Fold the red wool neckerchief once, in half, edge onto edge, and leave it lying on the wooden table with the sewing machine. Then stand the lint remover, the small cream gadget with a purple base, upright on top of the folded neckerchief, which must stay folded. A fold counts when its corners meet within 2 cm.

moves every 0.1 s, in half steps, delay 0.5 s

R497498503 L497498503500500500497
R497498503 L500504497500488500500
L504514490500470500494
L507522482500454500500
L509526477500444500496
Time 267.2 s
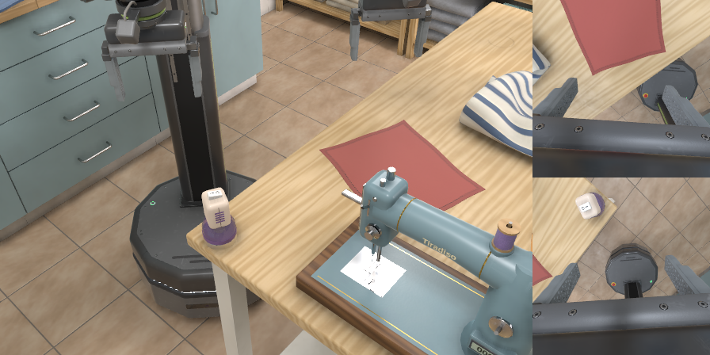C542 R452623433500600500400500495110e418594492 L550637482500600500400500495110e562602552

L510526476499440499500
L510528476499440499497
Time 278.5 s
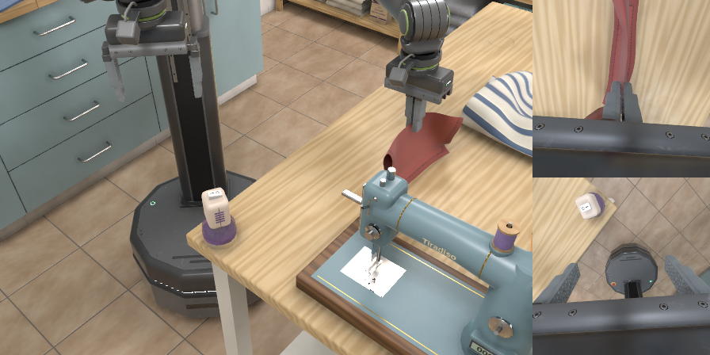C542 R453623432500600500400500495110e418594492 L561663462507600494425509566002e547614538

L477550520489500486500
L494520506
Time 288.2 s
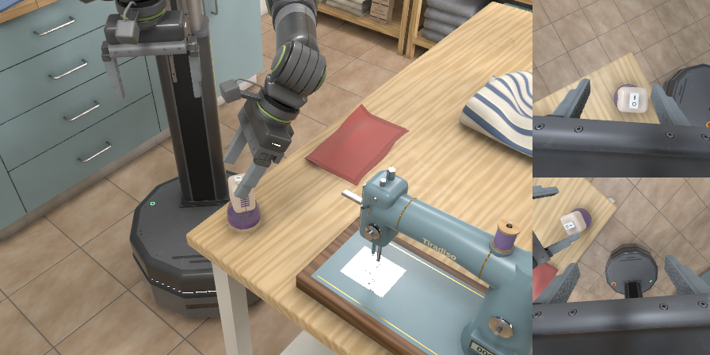C542 R452623432500600500400500495110e418594492 L480656420450586487475500597078e506613501

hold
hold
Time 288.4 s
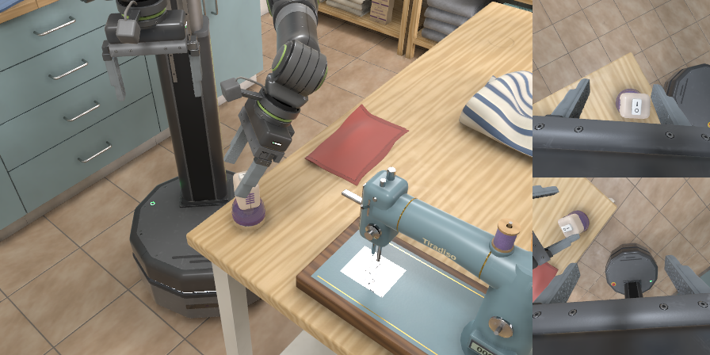C542 R453623433500600500400500495110e418594492 L480656420450585486475500597081e506613501

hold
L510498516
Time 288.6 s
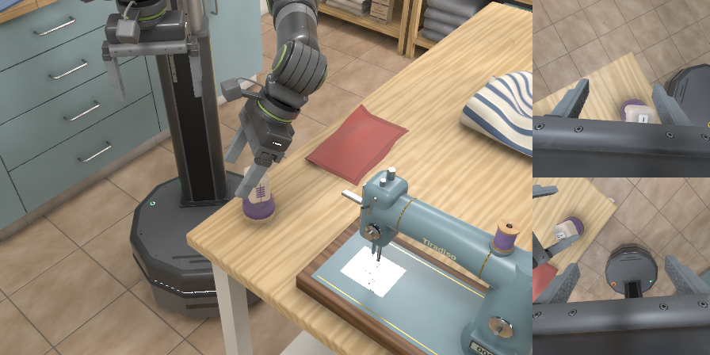C542 R452623432500600500400500495110e418594492 L480656420450586486474500597081e506613501

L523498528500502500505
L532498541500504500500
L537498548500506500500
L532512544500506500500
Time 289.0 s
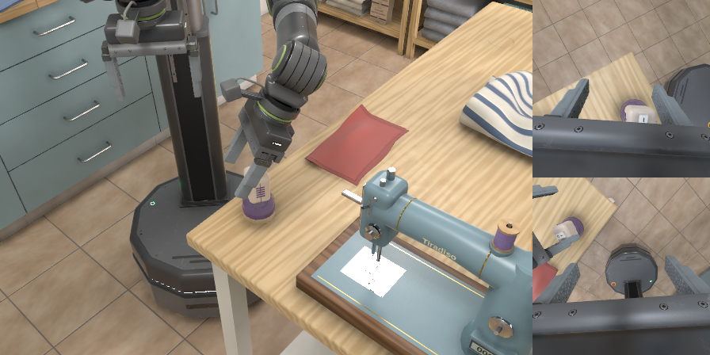C542 R452623432500600500400500495110e418594492 L480656420450586486474500597081e506613501

L518526533500504500500
L501544518501502499496
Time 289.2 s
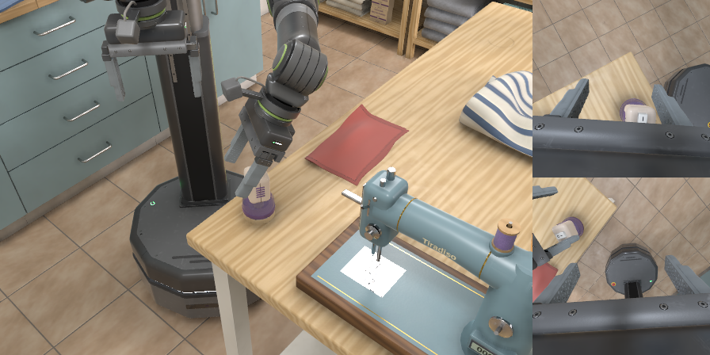C542 R452623432500600500400500495110e418594492 L482656422450586486474500597081e508614504

L487552504500502500493
L483550500
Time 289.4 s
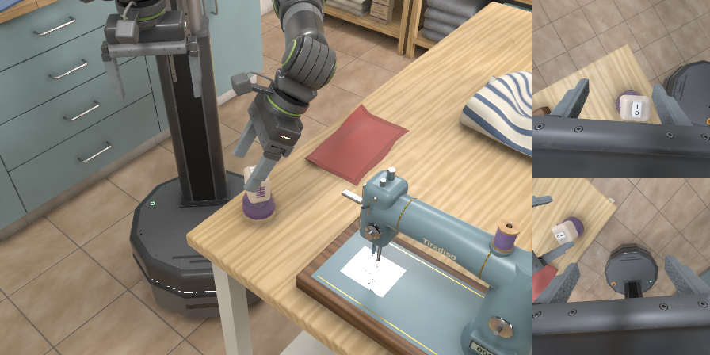C542 R452623432500600500400500495110e418594492 L486656426450586487476500597081e512617508

L486542500500500500488
L487534501
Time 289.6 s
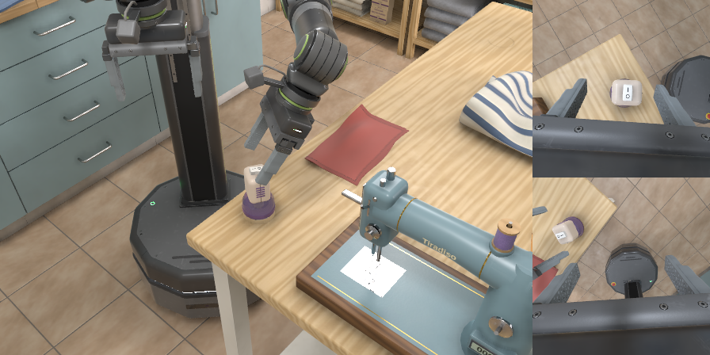C542 R453623433500600500400500495110e418594492 L489658431449586488478500598086e514619511

L490526501499498499496
L490520501
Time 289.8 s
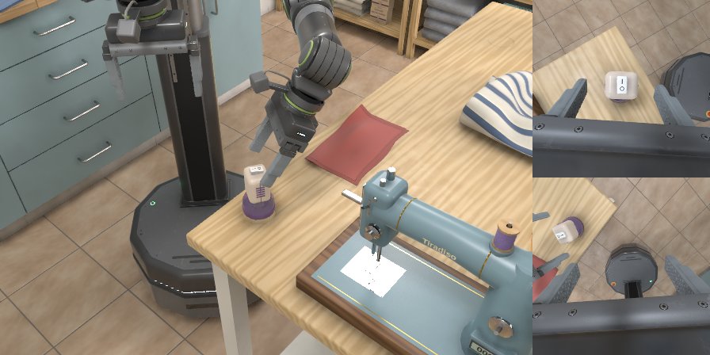C542 R453623433500600500400500495110e418594492 L490662432450586489479500598086e513619512

L489516503500500500500
L492508500
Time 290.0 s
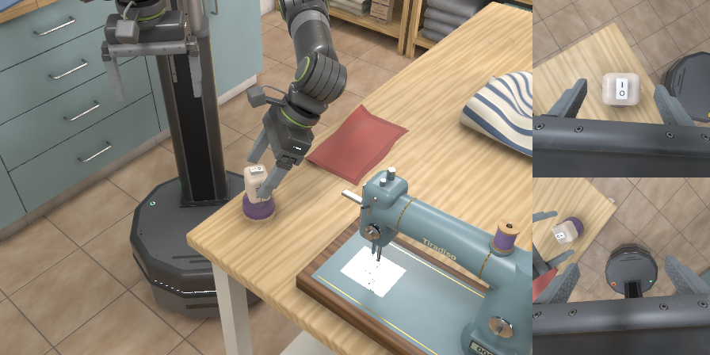C542 R452623432500600500400500495110e418594492 L487670431449585489479500598076e510620511

hold
hold
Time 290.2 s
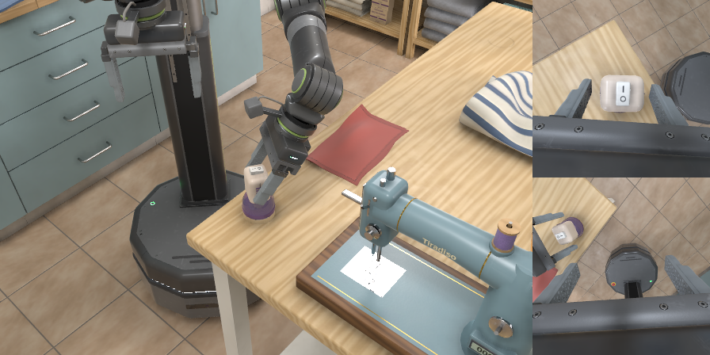C542 R452623432500600500400500495110e418594492 L486673431449585489479500598070e509620511

L499496504500500500460
L499498504500500500460
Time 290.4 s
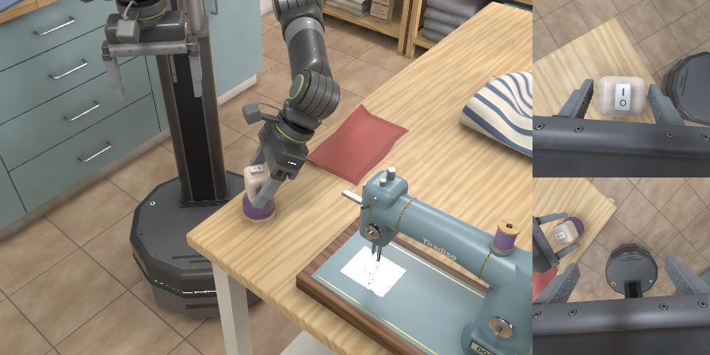C542 R453623433500600500400500495110e418594492 L486676431449586489479500598070e508620511

L499498504500500500460
L497496503500500500460
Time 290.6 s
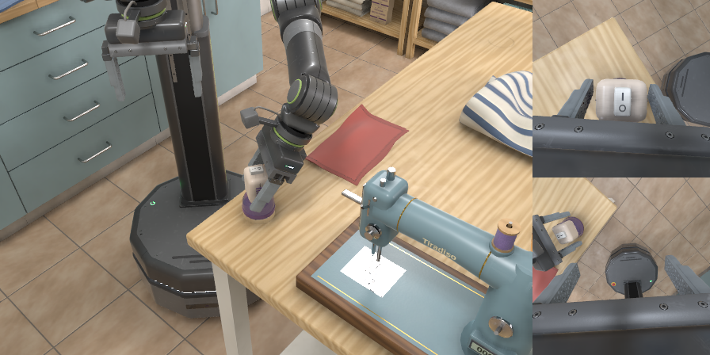C542 R452623432500600500400500495110e418594492 L485677431449585489479500598070e508620510

L497496503500500500460
L497498503499500499490
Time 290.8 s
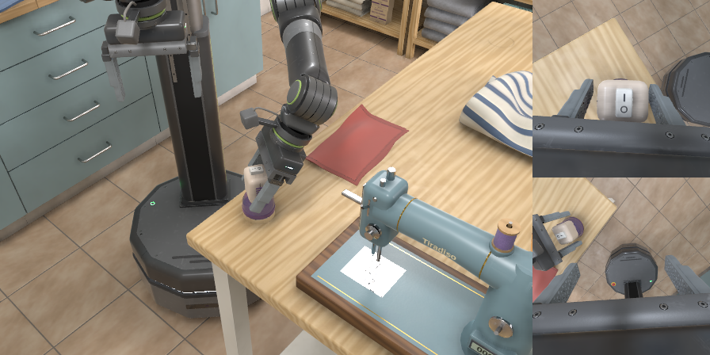C542 R452623432500600500400500495110e418594492 L485677431449585489479500598070e508620510

L497496503499500499490
L497484503501500499490
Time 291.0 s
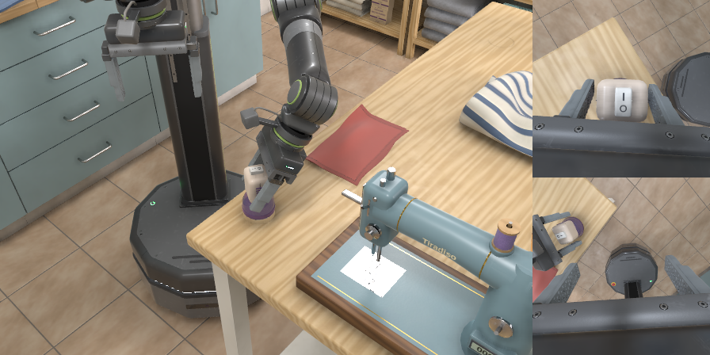C542 R452623432500600500400500495110e418594492 L485677431449585489479500598053e508620510

L499470501
L499458501
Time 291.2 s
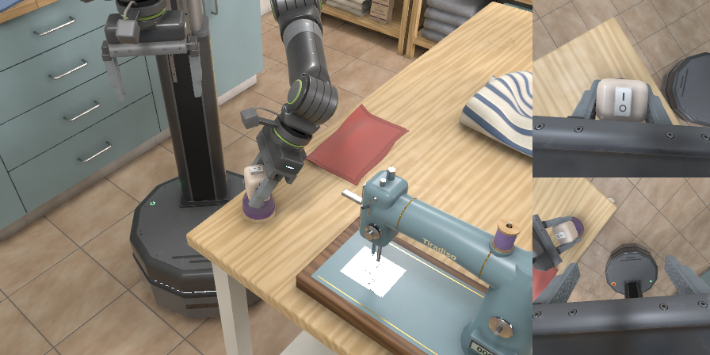C542 R452623432500600500400500495110e418594492 L485677431449585489479500598048e508620510

L499452504
L499460504
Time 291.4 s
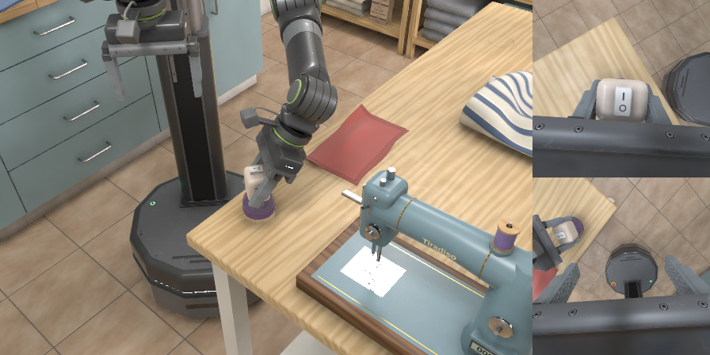C542 R452623432500600500400500495110e418594492 L485677431449586489479501598048e508620511

L497472503
L497484503
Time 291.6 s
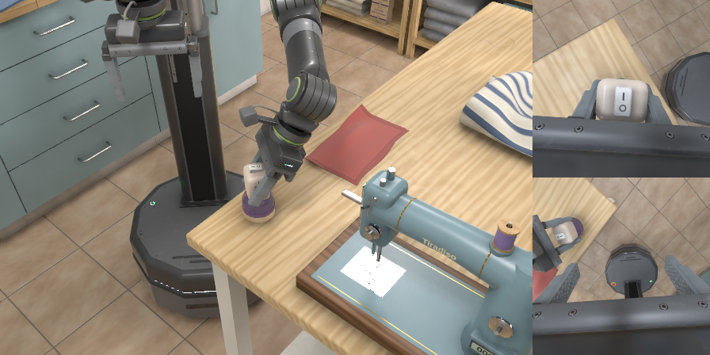C542 R452623432500600500400500495110e418594492 L485675431450586489479500598048e508620511

hold
hold
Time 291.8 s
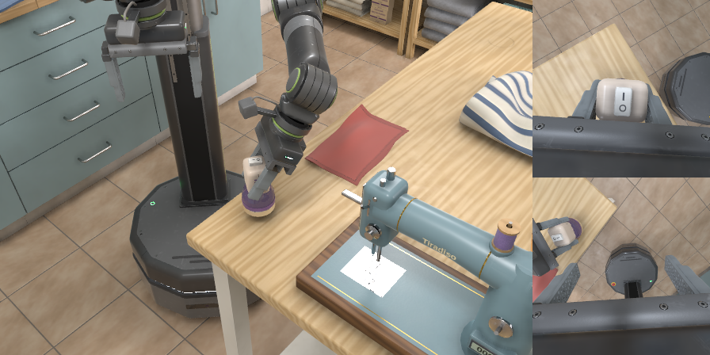C542 R452623432500600500400500495110e418594492 L485669431450586489479500598048e509620511

L511496514500494500500
L527494527500486500500
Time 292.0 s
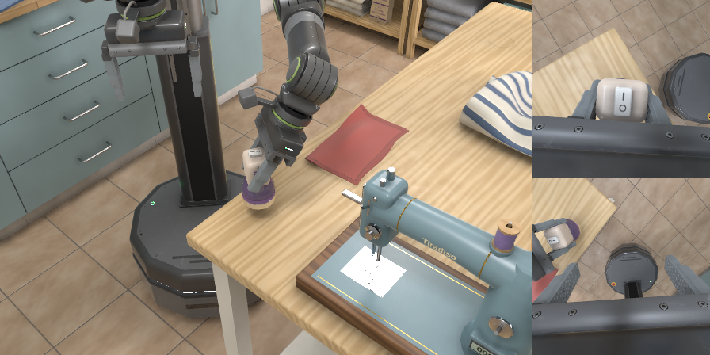C542 R452623433500600500400500495110e418594492 L485666431450586489479500598048e510620511

L544494541499476501500
L556494554499470501500
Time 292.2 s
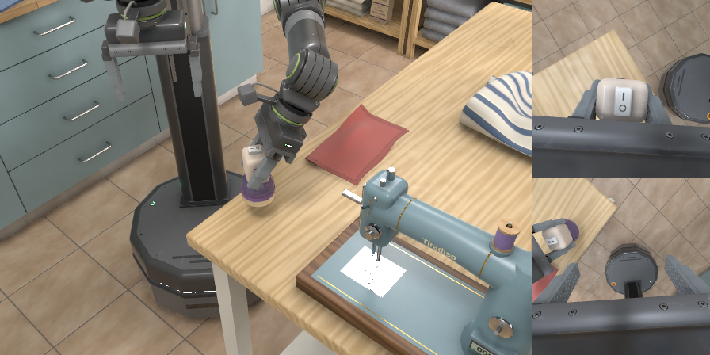C542 R452623432500600500400500495110e418594492 L485666431450586489479500598048e510620511

L563494558500468500500
L563494558500466500500
